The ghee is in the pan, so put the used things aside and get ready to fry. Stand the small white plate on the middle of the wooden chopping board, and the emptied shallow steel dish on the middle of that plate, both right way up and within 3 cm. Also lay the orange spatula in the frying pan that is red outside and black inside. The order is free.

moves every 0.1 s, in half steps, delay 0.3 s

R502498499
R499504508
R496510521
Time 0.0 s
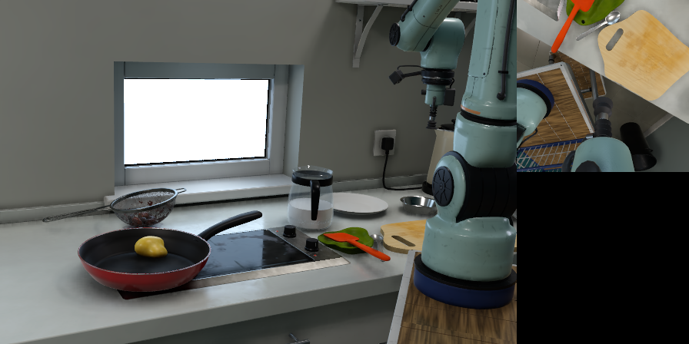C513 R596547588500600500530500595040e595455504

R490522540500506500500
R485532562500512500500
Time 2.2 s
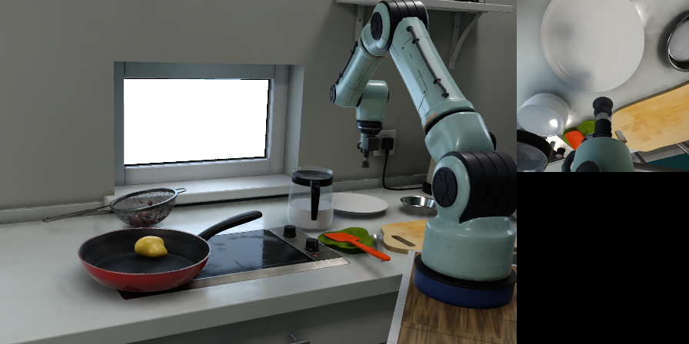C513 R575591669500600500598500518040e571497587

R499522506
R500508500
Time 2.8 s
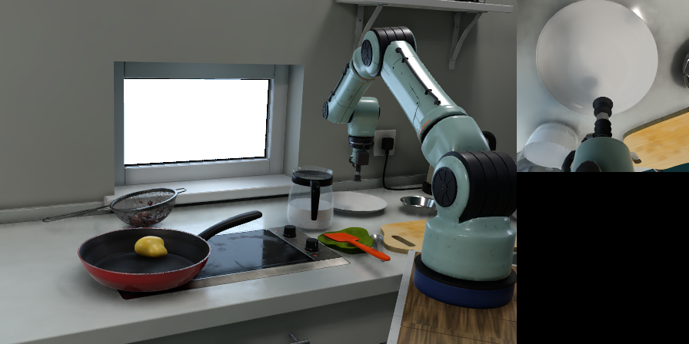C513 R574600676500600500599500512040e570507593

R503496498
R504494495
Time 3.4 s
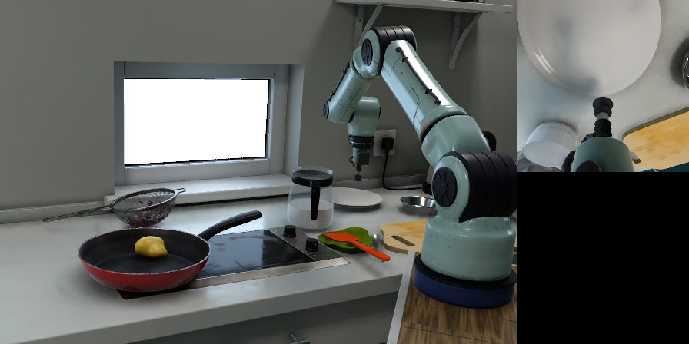C513 R574600676500600500599500513040e570506593

R498510527
R496524544
R494532558501500502460
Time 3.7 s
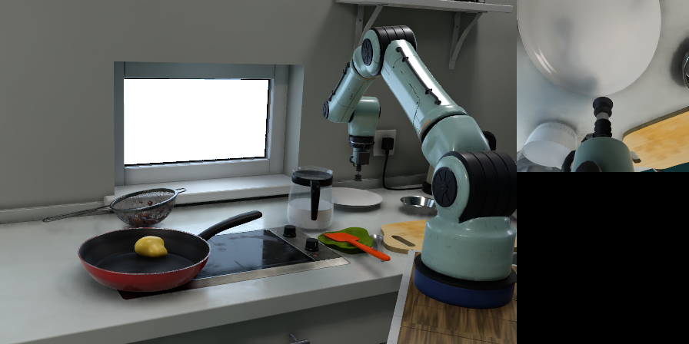C513 R574600676500600500599500513040e570507594

R492546559
R495556549
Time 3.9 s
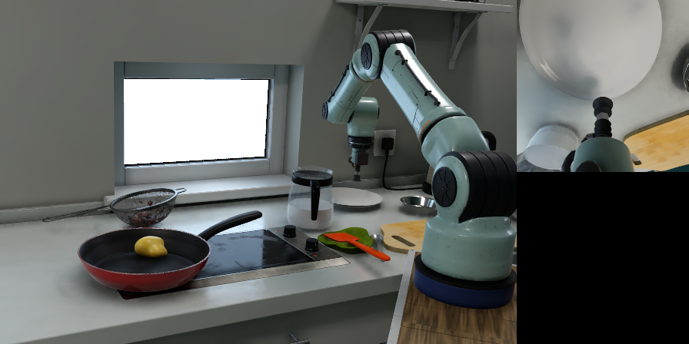C513 R574601679500600500599500513040e570510595

R496556528
R500544510
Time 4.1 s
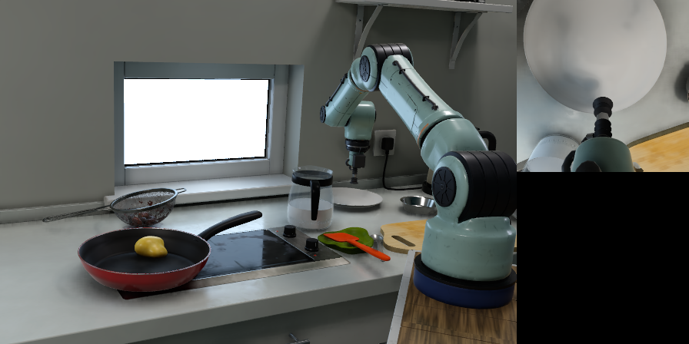C513 R573605685500600500599500513040e571518599

R501530502
R502518496
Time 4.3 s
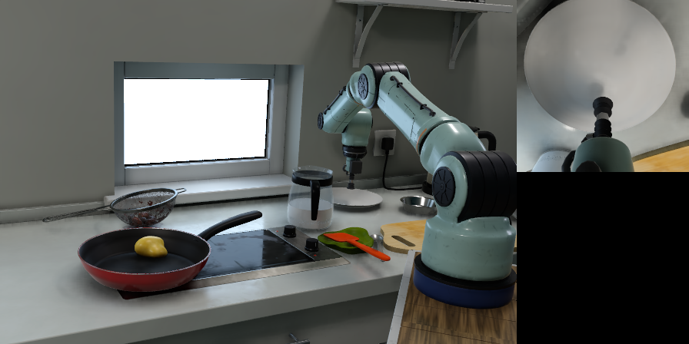C513 R572612691500600500599500513000e571528603

R502508496
hold
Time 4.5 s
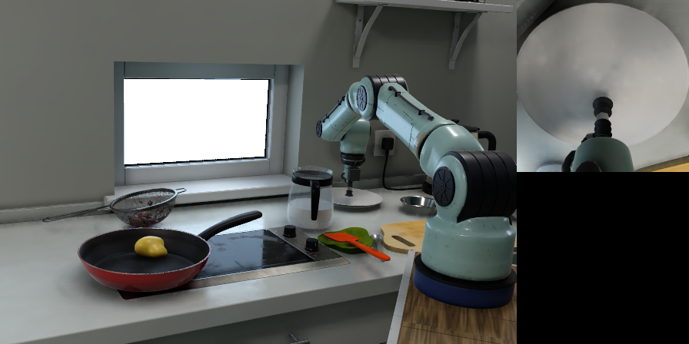C513 R571618693500600500599500513000e571535605

hold
R503482498
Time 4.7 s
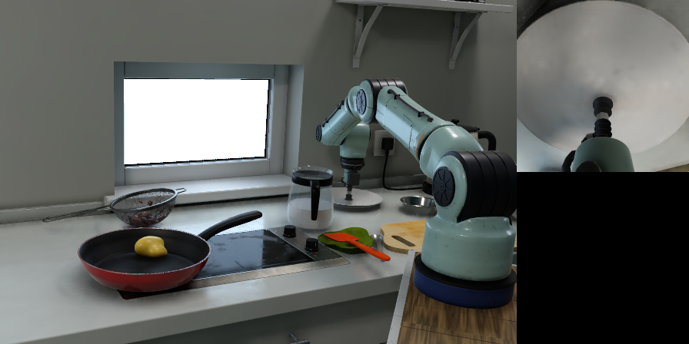C513 R572620693500600500599500512000e571535605

R505462494
R516438478
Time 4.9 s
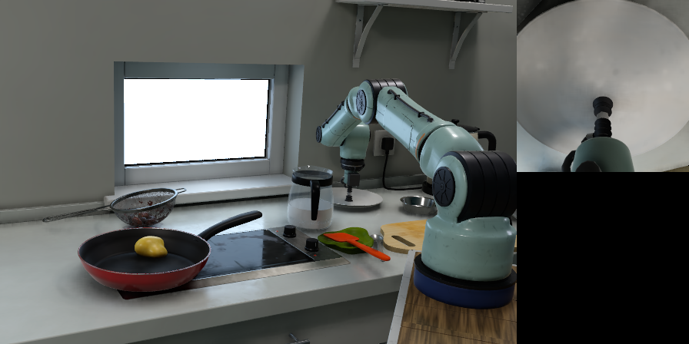C513 R572620693500600500599500512000e571535605

R527426459500502500500
R541438436500506500500
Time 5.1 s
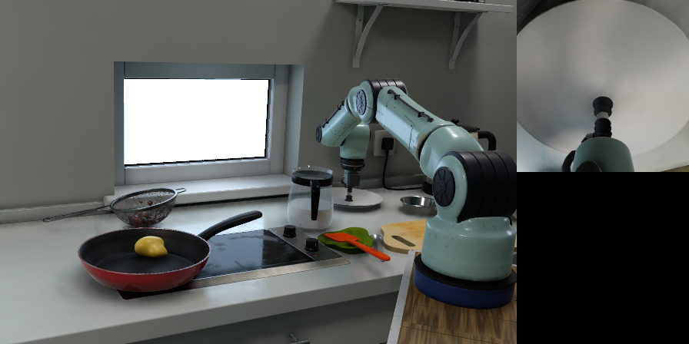C513 R572619693500600500599500513000e572535605

R552462417500508500500
R560480411499508498500
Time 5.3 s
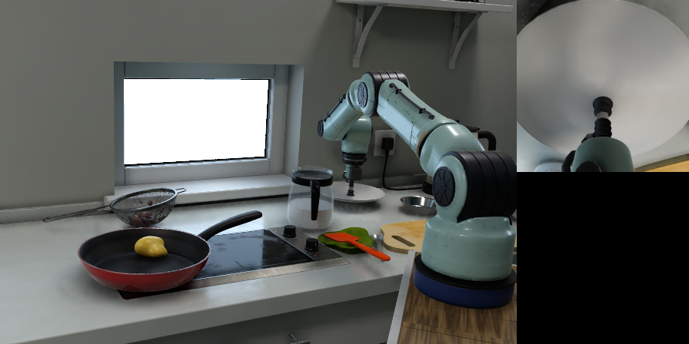C513 R573613691500600500599500513000e572528603

R561490408499510498500
R562494407500512500500
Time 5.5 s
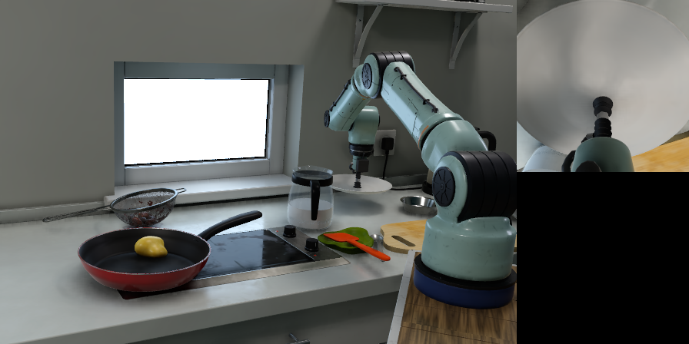C513 R577607684500600500599500510000e573517599

R562494407498512501500
R562494410497510500500
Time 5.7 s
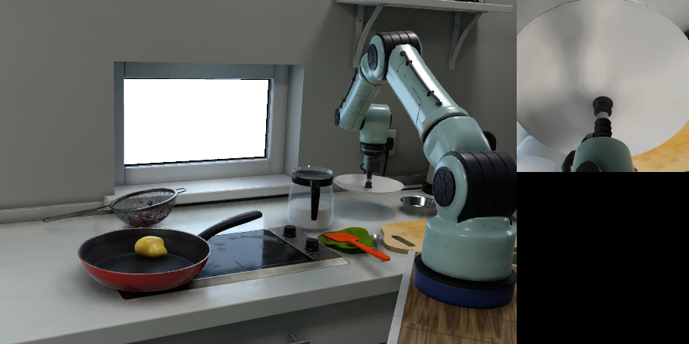C513 R584605675500600500600500507000e574507594

R561496408499510498500
R561496408500512500500
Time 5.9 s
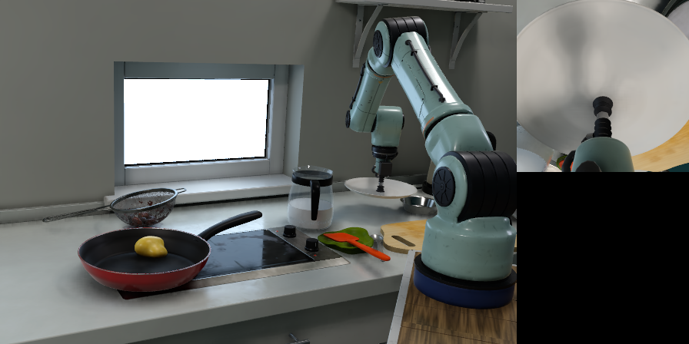C513 R592605662500600501600500502000e578496588

R562494410500512500500
R562494410500510500500
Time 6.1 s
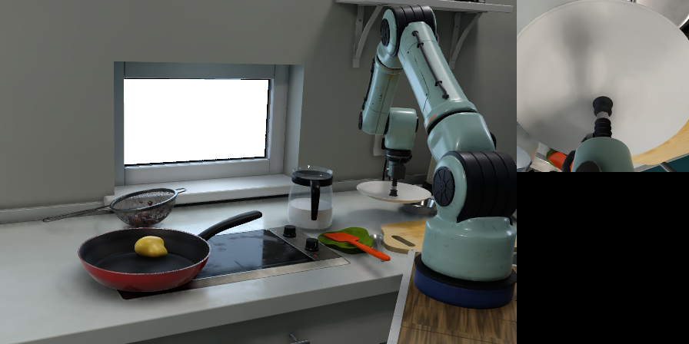C513 R597604655500600500600500499000e579494586

R560496411500508500500
R558502415498508501500
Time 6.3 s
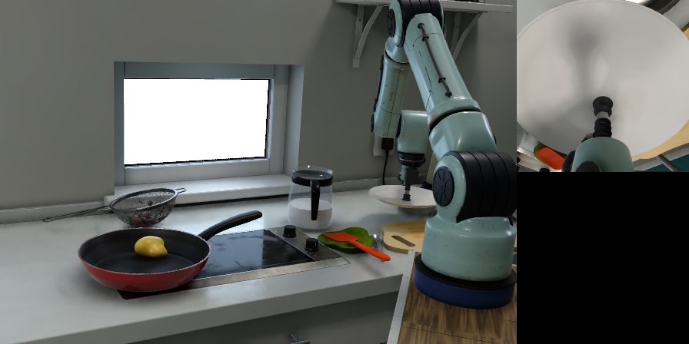C513 R604605645500600500600500494000e581489582

R552510423
R537518444499502498500
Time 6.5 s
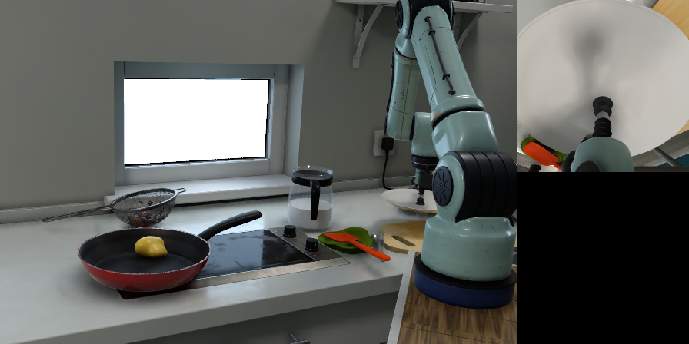C513 R612604633500600501599500490000e586483577

R521520469
R509512486
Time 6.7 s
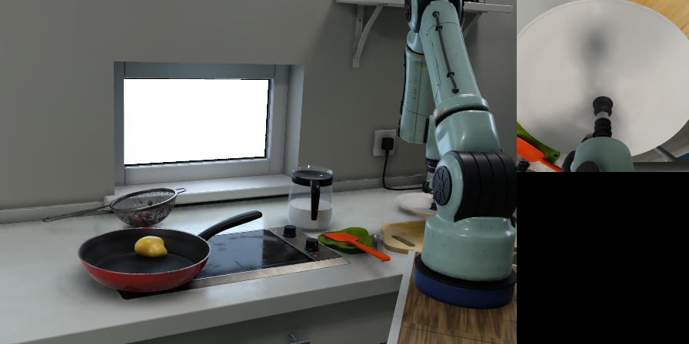C513 R617605626500600500599500487000e588482576

hold
hold
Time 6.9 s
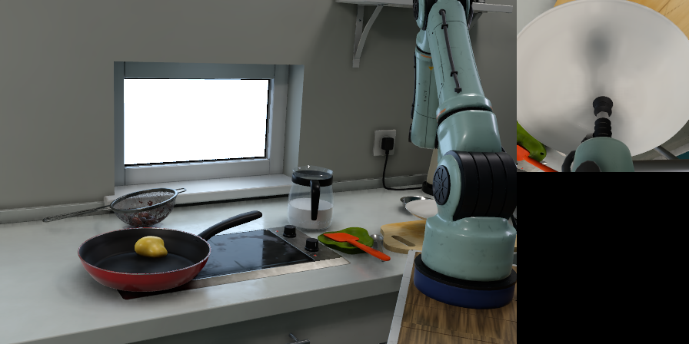C513 R622608618500600500599500487000e591481576

hold
hold
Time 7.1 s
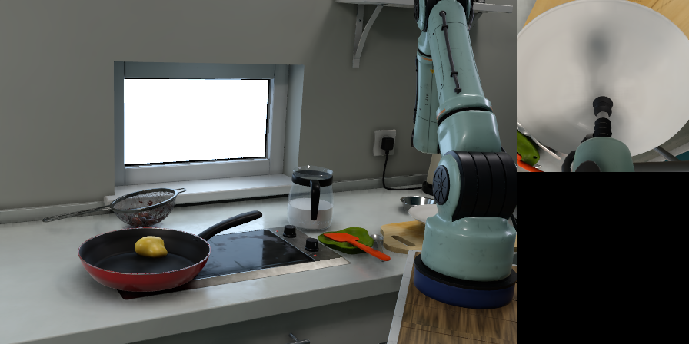C513 R623609617500600500599500487000e591482576

hold
R500498500
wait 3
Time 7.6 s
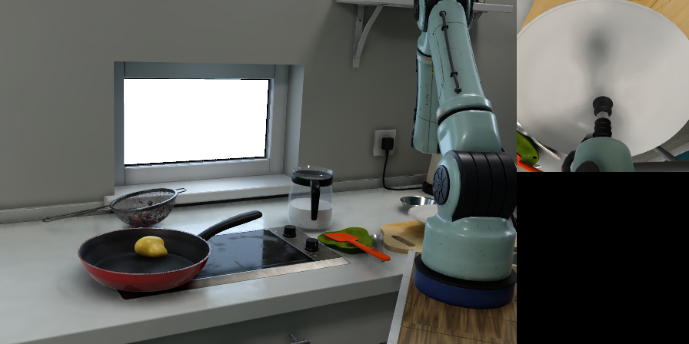C513 R623609618500600500599500487000e591482576

R502508499
R502520499
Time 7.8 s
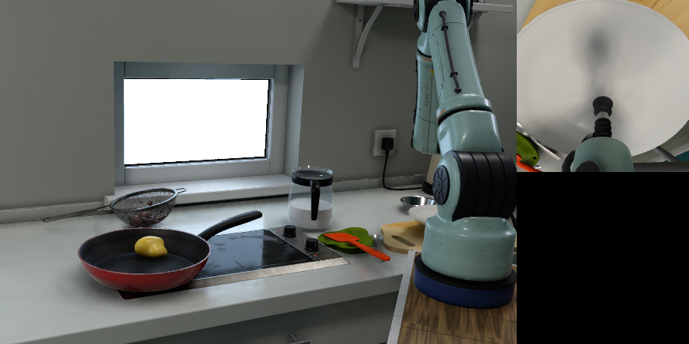C513 R623609618500600500599500487000e591482576

R502526499
R502524499
R499520498
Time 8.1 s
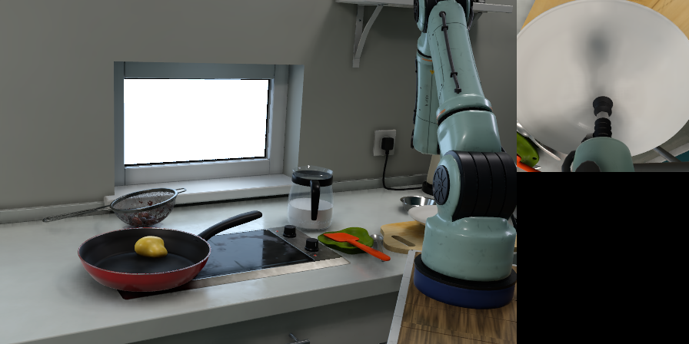C513 R623611618500600500599500487000e592484578

R499514498501500502530
hold
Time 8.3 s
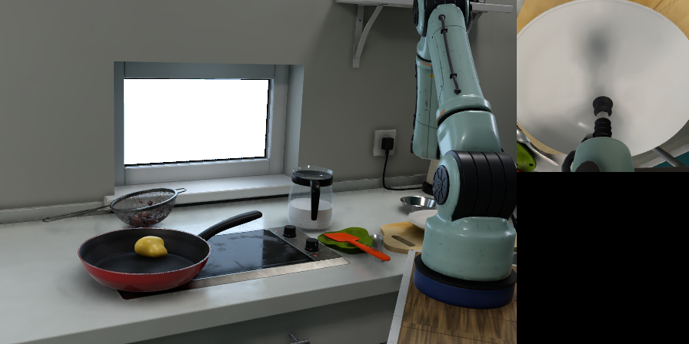C513 R623614618500600500599500487000e592486580

hold
hold
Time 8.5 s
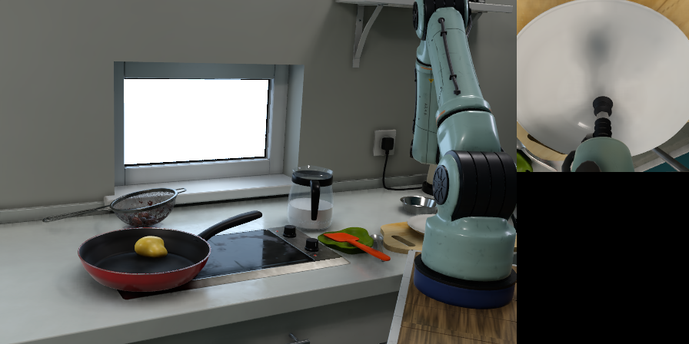C513 R622617618500600500599500487000e593486581

hold
hold
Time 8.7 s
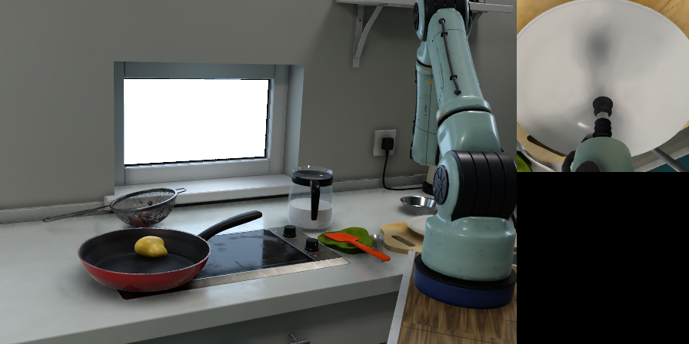C513 R622617618500600500599500487000e593486581

hold
hold
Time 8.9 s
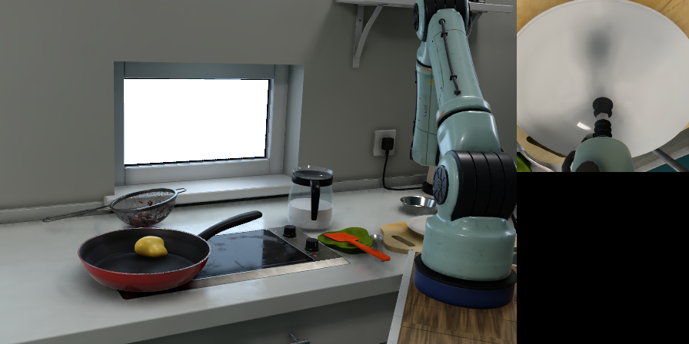C513 R623617618500600500599500487040e593487581

hold
R502482499
R501464502
R501442512
R501426527
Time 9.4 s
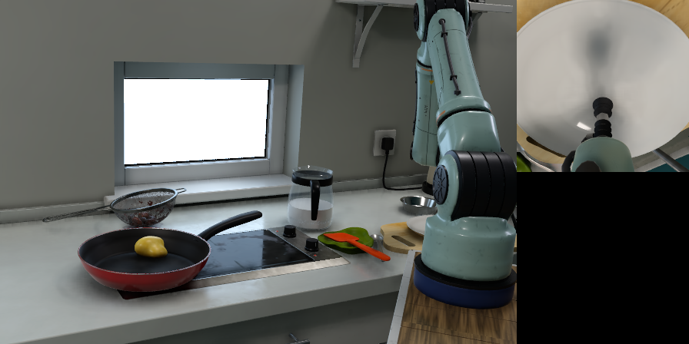C513 R623617618500600500599500487040e593487581

R500432556
R501448580500502500500
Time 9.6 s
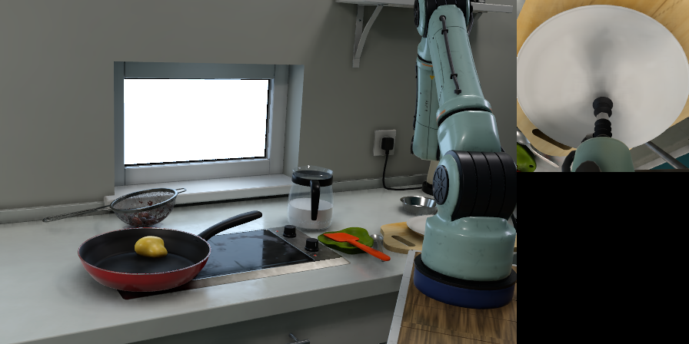C513 R623612619500600500599500486040e593484579

R500470593e502524526
R501486600e506538541
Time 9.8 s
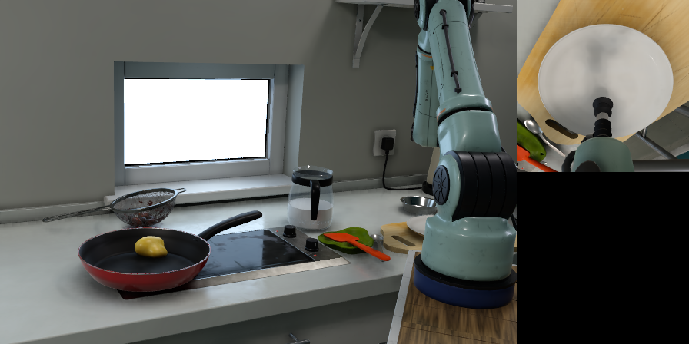C513 R623602625500600500599500487040e591480575

R501496603500502500500e505548549
R501496603
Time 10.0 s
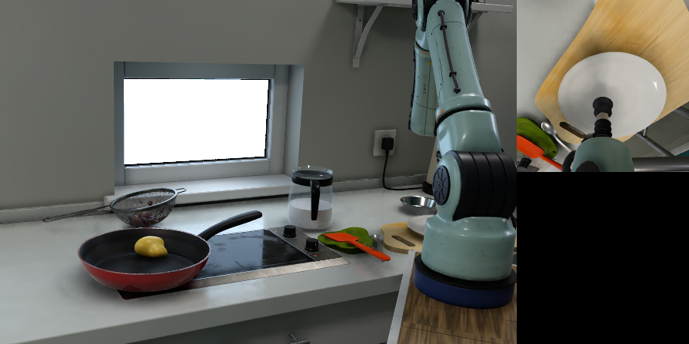C513 R623599636500600500599500486040e591483577

R502496602
R501498600
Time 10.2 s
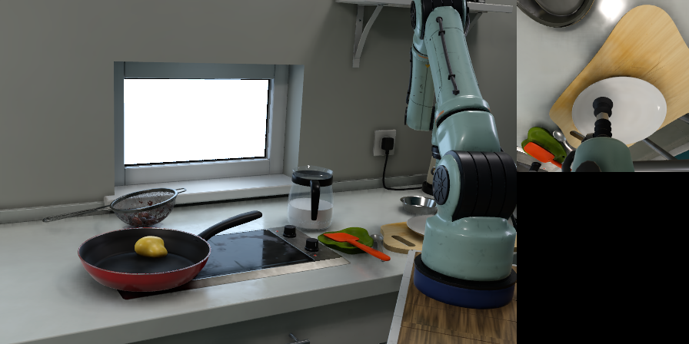C513 R622598644500600500599500486040e591485580

R500502596
R500506586503502500500
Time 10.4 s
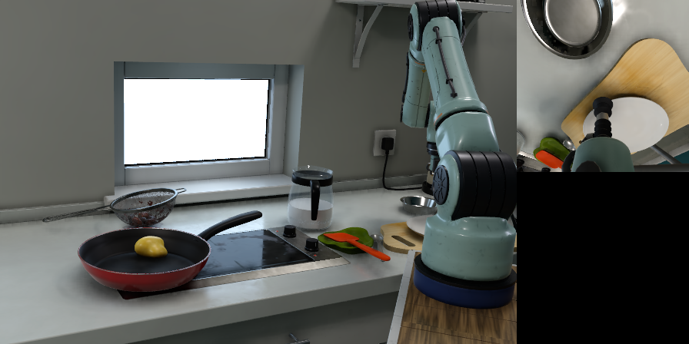C513 R622598656500600499599500485040e592491586

R501512560
R501516534
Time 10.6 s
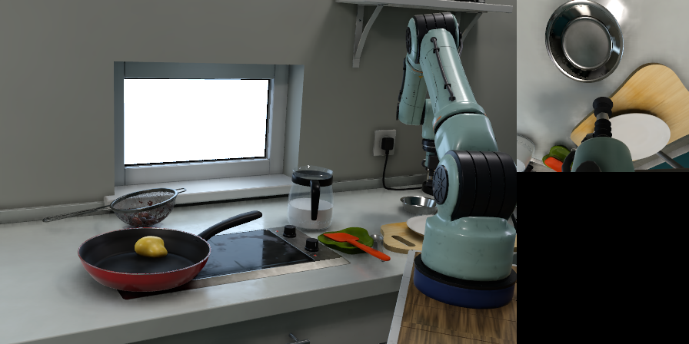C513 R622598667500600499599500485040e593498591

R503510513
hold
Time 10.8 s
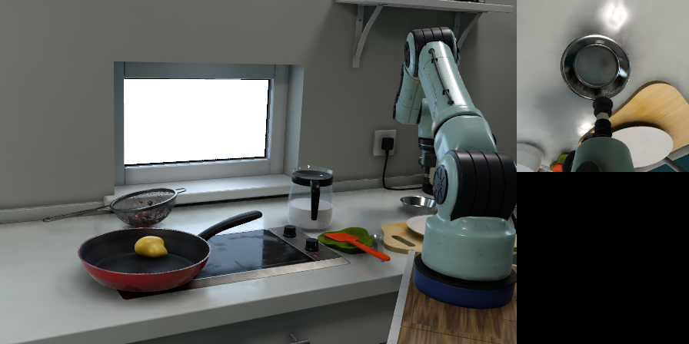C513 R622600677500600500599500484040e594509598

hold
hold
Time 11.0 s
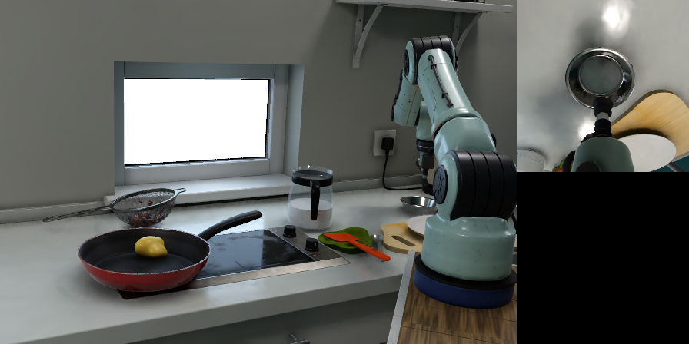C513 R622602679500600500599500484040e594511599

hold
hold
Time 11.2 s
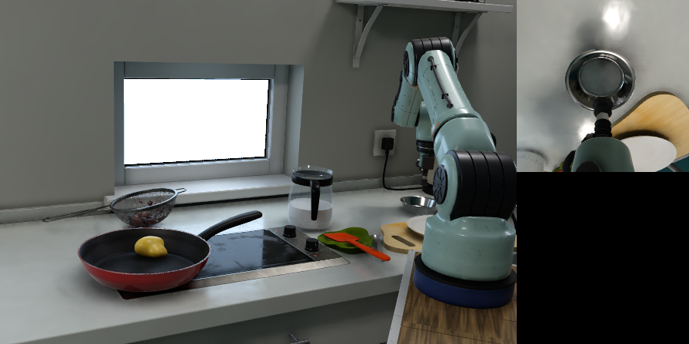C513 R622602679500600500599500484040e595511599

R500496497
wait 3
R500512497
R500530497500500500460
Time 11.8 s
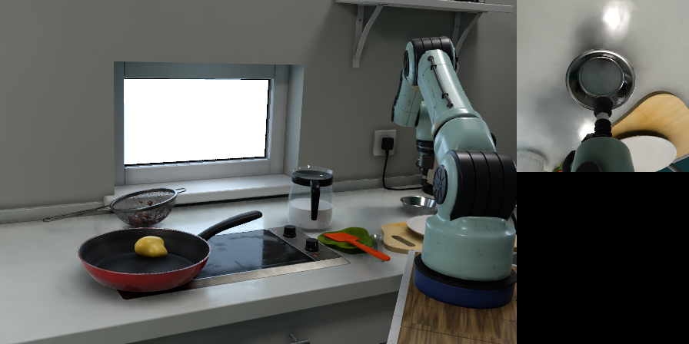C513 R622602679500600500599500484040e595511599

R500550497
R502562499
R500560497
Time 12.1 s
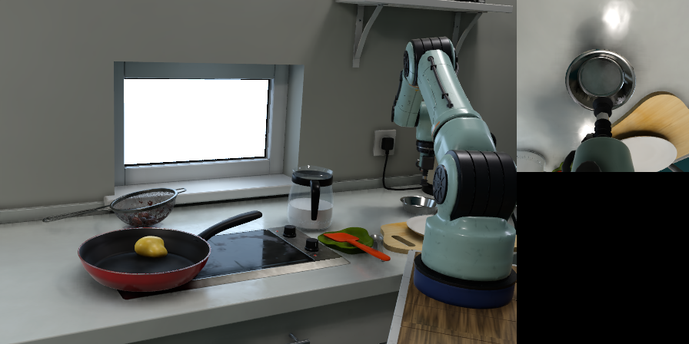C513 R622604679500600500599500484040e594513600

R500548497
R500532497
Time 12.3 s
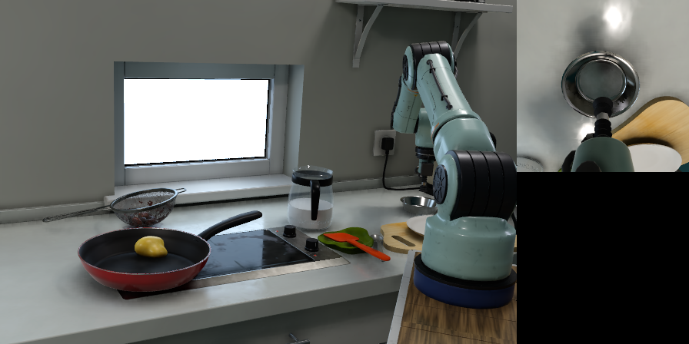C513 R622610679500600500599500484040e595517602

R502518499
R500506497
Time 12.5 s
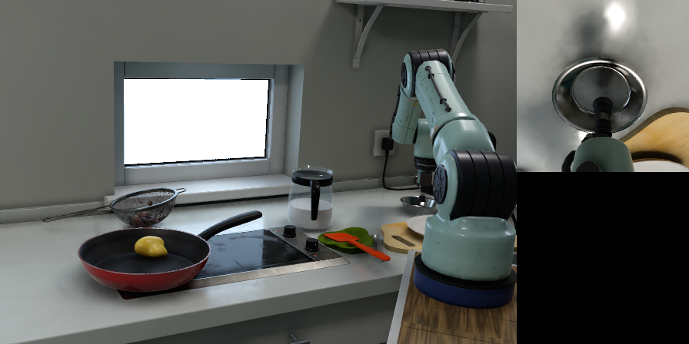C513 R622617679500600500599500484000e595520603

hold
hold
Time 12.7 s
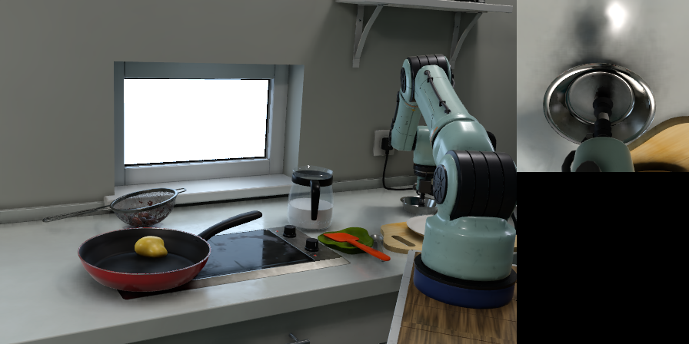C513 R622620679500600500599500484000e595522604

hold
R500484497
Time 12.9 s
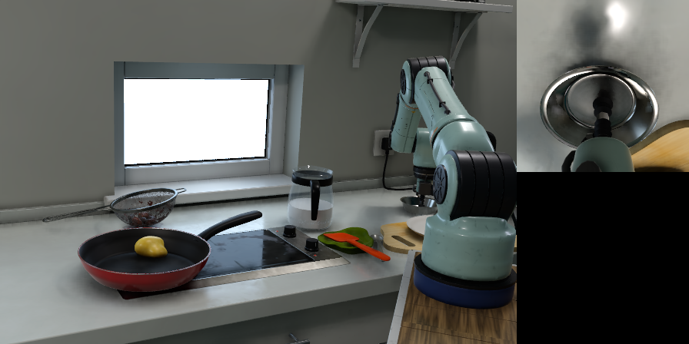C513 R622620679500600500599500484000e595522604

R501466494
R501442482
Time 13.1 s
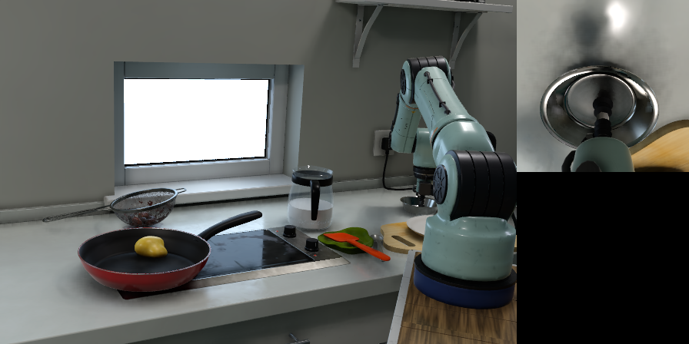C513 R622620679500600500599500484000e595522604

R500428464
R501434436500502500500
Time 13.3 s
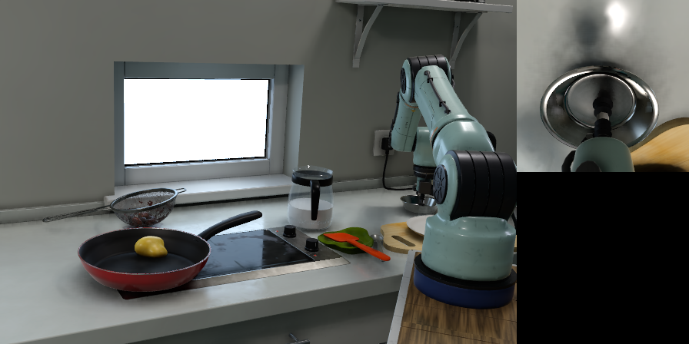C513 R622619679500600500599500484000e595521604

R502452413
R500474402499504498500
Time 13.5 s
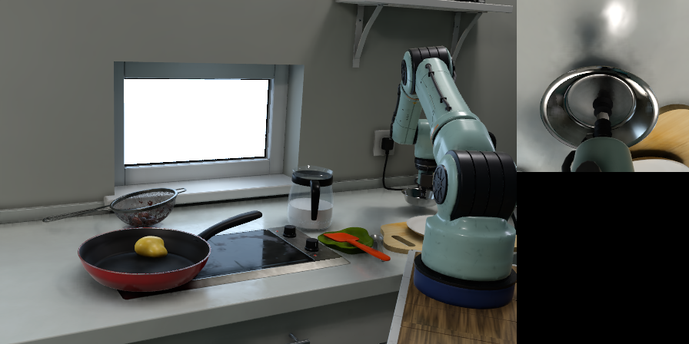C513 R622610675500600501599500484000e594512600

R501490396
R501496393498504501500
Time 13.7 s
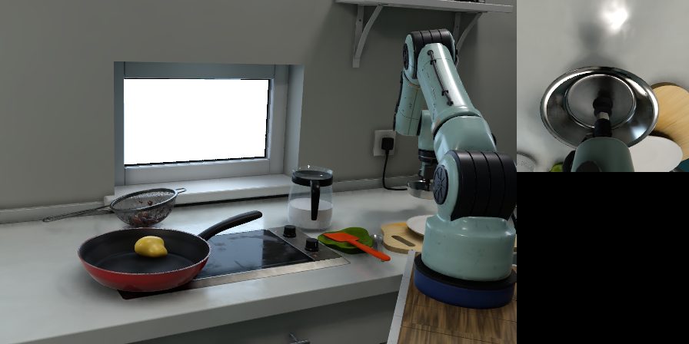C513 R622606669500600501599500483000e593507597

R500496394498504501500
R501498393
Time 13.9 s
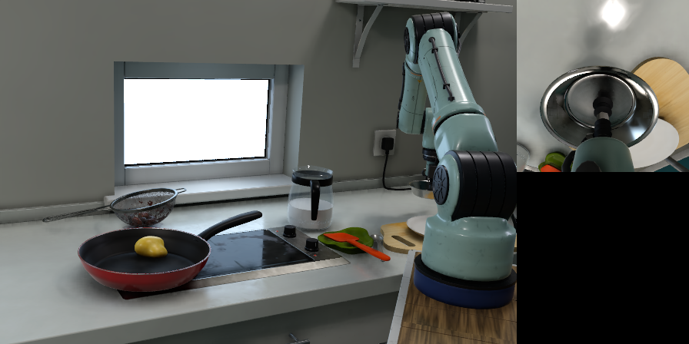C513 R622604658501600501598500482000e592499591

R501500393500504500500
R500504402
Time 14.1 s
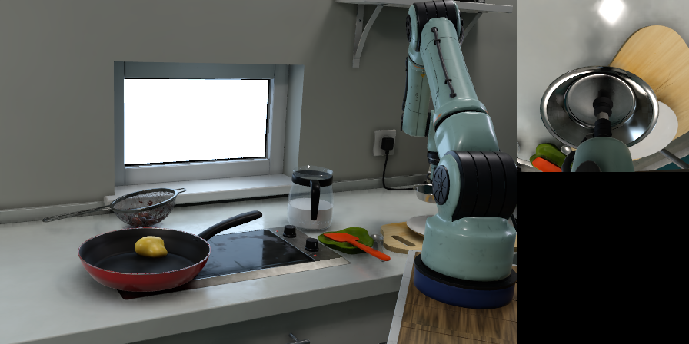C513 R622604643500600500598500480000e590489584

R500512414
R501518439
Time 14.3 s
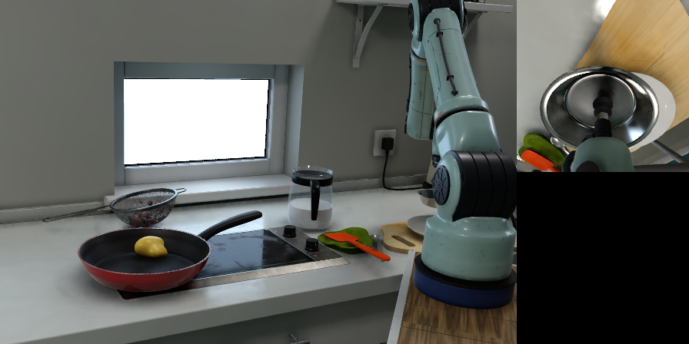C513 R622604631500600501598500479000e590484579

R500520464
R501512484
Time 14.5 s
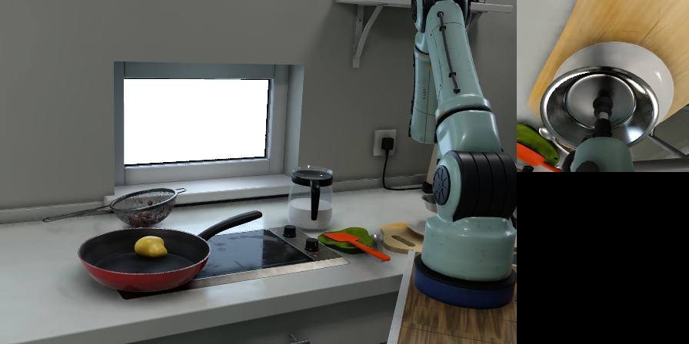C513 R622605624500600501598500479000e590482577

hold
hold
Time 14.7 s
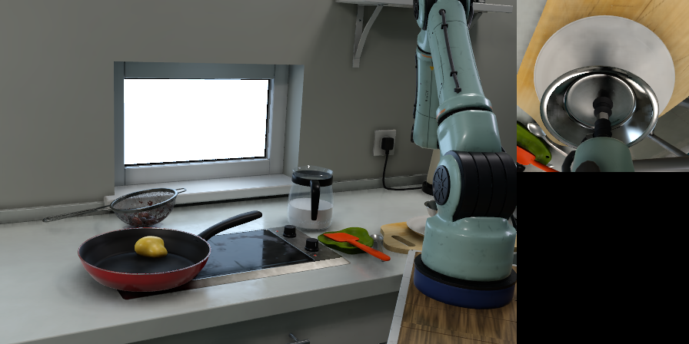C513 R622607618500600500598500478000e591481575

hold
hold
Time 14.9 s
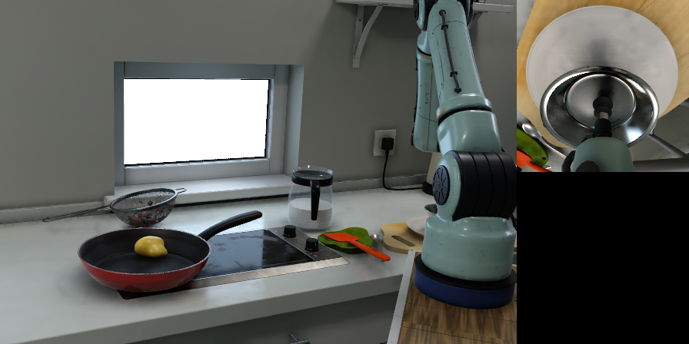C513 R622608617500600500598500479000e591481576

R500500500
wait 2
R502498499
hold
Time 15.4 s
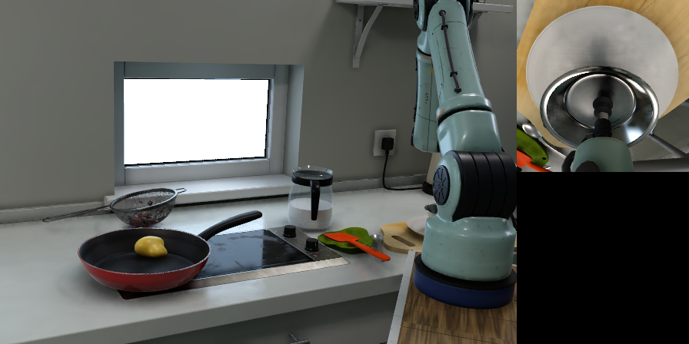C513 R622608618500600500598500479000e591481576

hold
R503510498
R505522496
R506528498
R504528499
